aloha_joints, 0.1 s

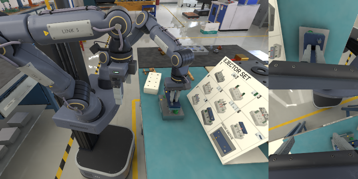R joints -18 -10 -1 103 -19 93 17, 302 -243 280, 0 0 -100, 0 100 0, 110. L joints -22 52 22 70 -34 76 157, 499 -59 110, 0 1 -100, -96 -26 0, 12. Torso joints 479. Base. Camera 433 -616 589, -19 76 -62, 97 22 -2
[-0.391, 0.915, 0.381, 1.224, -0.597, 1.332, 2.732, 0.11, -0.313, -0.180, -0.015, 1.796, -0.337, 1.630, 0.296, 1.00, 0.479, 0.000, 0.000, 0.000]

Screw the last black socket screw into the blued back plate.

[-0.373, 0.920, 0.418, 1.227, -0.625, 1.342, 2.532, 0.00, -0.313, -0.180, -0.014, 1.796, -0.337, 1.630, 0.297, 1.00, 0.479, 0.000, 0.000, 0.000]
